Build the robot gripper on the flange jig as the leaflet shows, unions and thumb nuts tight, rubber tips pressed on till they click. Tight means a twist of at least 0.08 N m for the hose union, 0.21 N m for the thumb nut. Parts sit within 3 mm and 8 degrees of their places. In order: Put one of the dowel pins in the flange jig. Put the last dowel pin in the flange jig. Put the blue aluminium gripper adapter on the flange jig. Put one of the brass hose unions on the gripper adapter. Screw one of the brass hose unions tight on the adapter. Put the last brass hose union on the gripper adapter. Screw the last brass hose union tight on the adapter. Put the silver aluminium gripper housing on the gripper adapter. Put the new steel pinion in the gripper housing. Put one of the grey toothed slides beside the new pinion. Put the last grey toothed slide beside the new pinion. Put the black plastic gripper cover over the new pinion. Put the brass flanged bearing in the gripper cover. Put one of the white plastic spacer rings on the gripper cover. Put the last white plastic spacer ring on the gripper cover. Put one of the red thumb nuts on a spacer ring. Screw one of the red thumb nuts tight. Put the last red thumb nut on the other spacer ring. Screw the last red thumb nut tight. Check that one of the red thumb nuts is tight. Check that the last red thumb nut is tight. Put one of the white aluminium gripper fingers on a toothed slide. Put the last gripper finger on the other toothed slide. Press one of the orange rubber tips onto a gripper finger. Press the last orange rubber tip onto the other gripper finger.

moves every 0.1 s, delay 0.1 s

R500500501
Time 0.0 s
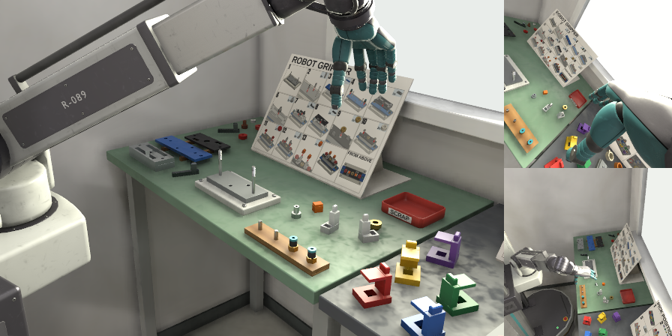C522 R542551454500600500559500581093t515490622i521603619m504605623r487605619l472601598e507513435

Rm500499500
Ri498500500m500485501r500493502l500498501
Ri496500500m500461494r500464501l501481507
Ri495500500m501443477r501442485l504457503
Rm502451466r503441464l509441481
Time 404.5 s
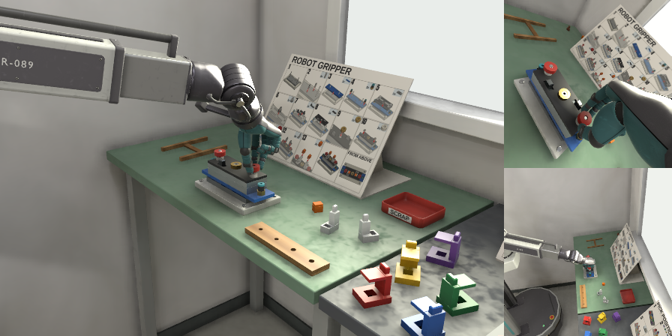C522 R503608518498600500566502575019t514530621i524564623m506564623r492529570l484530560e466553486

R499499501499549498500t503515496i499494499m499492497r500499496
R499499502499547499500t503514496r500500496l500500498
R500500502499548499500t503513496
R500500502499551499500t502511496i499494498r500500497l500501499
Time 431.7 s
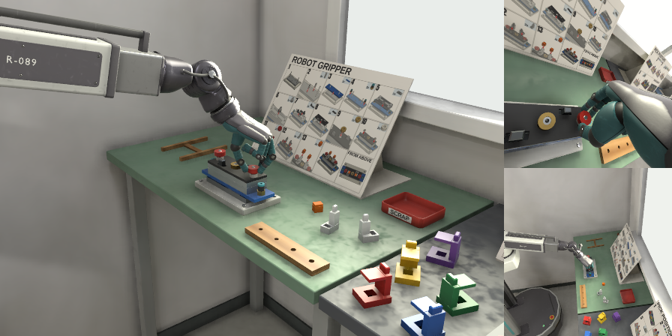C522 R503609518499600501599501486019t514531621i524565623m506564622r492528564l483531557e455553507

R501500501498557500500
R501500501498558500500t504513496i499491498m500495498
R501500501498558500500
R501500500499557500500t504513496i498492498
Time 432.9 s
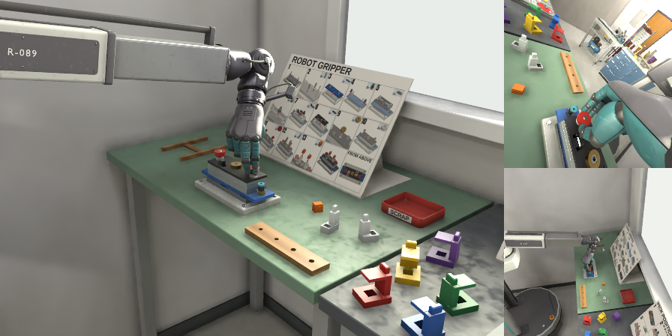C522 R503609519500600500481500402019t512530621i523564622m506563622r492528564l483531557e484555533

R502494499501498501500t500499500i500501500m500501500r500499500l499500500
R502495499500496500500r499500500l500500499
R501498500500488500500i500501500m500501500r500501500l501500500
R500500501500468500500t500500499i500502500r500501500l501500500
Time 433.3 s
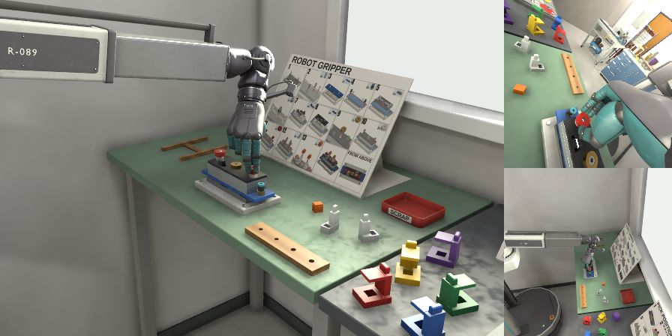C522 R503607518500600500486500401023t511527622i523565622m506564622r492528564l482531556e483553532

R500500500500451500500t500497499i500504500m500504500
R500500500500444499500i500503500m500504500
R500500500501444499500t500498500i500501500
R500500500501444499500t501499501m500502500r500500502l500500502
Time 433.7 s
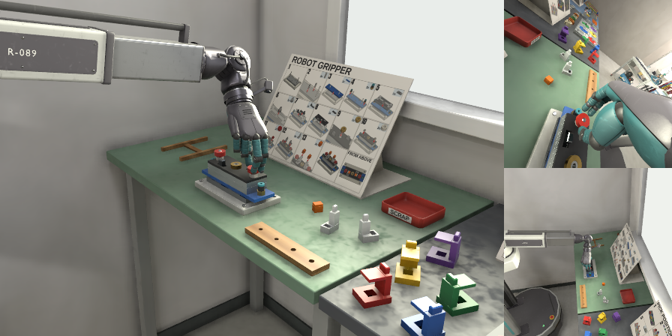C522 R503608518499600500553501415029t511525621i523569622m506569623r492529565l483531556e465553523

R500500500501443499500t502499501i500501500m500502500r500499505l500500505
R500500501501443499500t503500500i500502500r499501509l500501510
R500500501501444499500t502500500l500500506
R500500500501448499500l500500506
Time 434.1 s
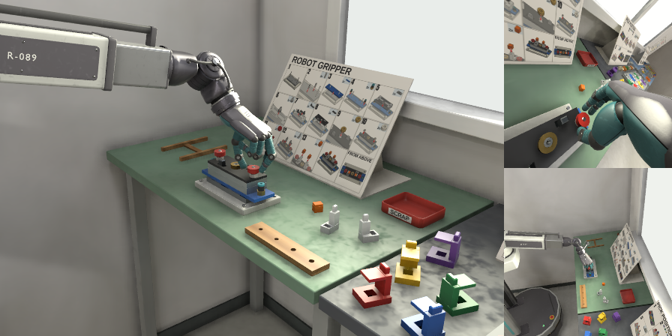C522 R503608519498600500598502483031t514524622i523570622m506571623r492529572l483531563e455552504

R501501500501451500500r500501503l500501506
R501502500501452500500t501500500r500501503
R501503500502453500500r500501502l500501502
R501502500502461499500i500501500r500501501l500501502
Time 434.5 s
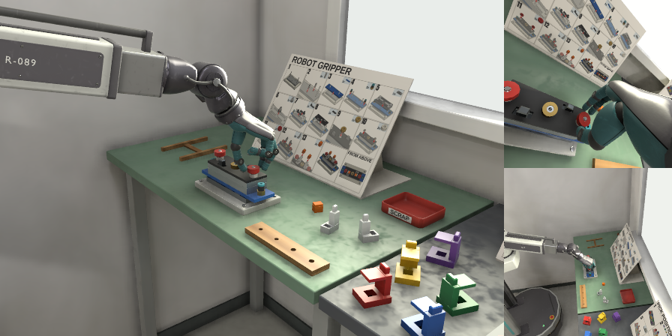C522 R503608519499600498585502552032t515524622i523570622m506571623r491531577l482532569e461553490

R501500501502479499500
R501500501
hold
hold
